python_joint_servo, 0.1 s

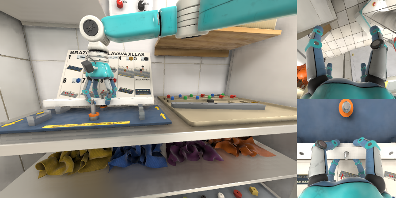R joints 103 39 -89 78 106 -82 40, 532 -112 47, 1 0 -100, 95 31 1, 48, tips 0 -30 123, 30 0 122, 0 31 122, -31 0 123. L joints 80 100 -51 135 -62 95 -32, 296 340 127, -1 0 -100, 0 -100 0, 126, tips 0 73 123, 73 0 123, 0 -73 123, -73 0 123. Torso joints 358. Base. Head -34 12. Camera 155 -52 123, 81 -55 -20, -56 -83 0
right.servo_j([1.801, 0.680, -1.548, 1.360, 1.859, -1.424, 0.690])
right.gripper.move(0.048)
right.move_thumb(0.000, -0.030, 0.123)
right.move_index(0.030, 0.000, 0.122)
right.move_middle(0.000, 0.031, 0.122)
right.move_ring(-0.031, 0.000, 0.123)
left.servo_j([1.401, 1.748, -0.888, 2.362, -1.084, 1.657, -0.559])
left.gripper.move(0.126)
left.move_thumb(0.000, 0.073, 0.123)
left.move_index(0.073, 0.000, 0.123)
left.move_middle(0.000, -0.073, 0.123)
left.move_ring(-0.073, 0.000, 0.123)
torso.move(0.358)
base.move(0.000, 0.000, 0.000)
head.move(-0.599, 0.203)

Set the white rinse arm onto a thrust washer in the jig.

right.servo_j([1.788, 0.678, -1.552, 1.364, 1.847, -1.411, 0.694])
right.gripper.move(0.033)
right.move_thumb(0.000, -0.021, 0.120)
right.move_index(0.018, 0.000, 0.118)
right.move_middle(-0.001, 0.019, 0.118)
right.move_ring(-0.018, 0.000, 0.119)
left.servo_j([1.400, 1.749, -0.888, 2.362, -1.084, 1.656, -0.561])
